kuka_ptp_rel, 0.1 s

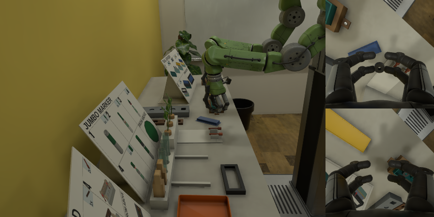R joints 7 -18 34 87 137 127 3, 422 -228 76, 4 3 -100, -59 80 1, 35, tips 18 -26 131, 18 25 131, -18 25 130, -18 -25 130. L joints -11 -20 52 67 138 126 89, 426 121 77, -6 -3 -100, -54 84 1, 17, tips 18 17 130, 18 -16 131, -18 -18 131, -18 18 131. Torso joints 817. Base. Camera 525 1157 526, 13 -92 -38, -99 -11 -8

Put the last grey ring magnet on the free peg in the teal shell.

R: PTP_REL {A1 3.84, A2 0.30, A3 1.15, A4 -1.93, A5 0.17, A6 -0.33, A7 -11.73}
R: GRIP(35.5)
L: PTP_REL {A1 -3.81, A2 0.86, A3 -0.93, A4 0.04, A5 0.59, A6 -0.72, A7 1.30}
L: GRIP(16.5)
